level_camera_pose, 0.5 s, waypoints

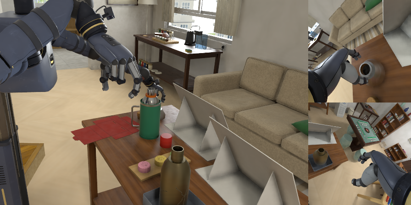R -76 228 637, 0 100 0, 90 0 -44, 65, tips 15 7 124, 24 86 126, 6 86 126, -10 40 66, -22 39 60. L 49 647 1593, 0 100 0, -76 0 -65, 74, tips 15 -2 125, 24 -92 125, 7 -91 125, -10 -40 66, -22 -39 60. Camera 749, 2 38 93, 100 -5 0
R481557409500600500590500456065t500500500i500500500m500500500r500500500l500500500 L512662648500600500424500435074t500500500i500500500m500500500r500500500l500500500

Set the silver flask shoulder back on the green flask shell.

R481557409500600500590500456064m500499500r500501500l500500499 L512667648500600500424500435057t500489500i500512500m500512500
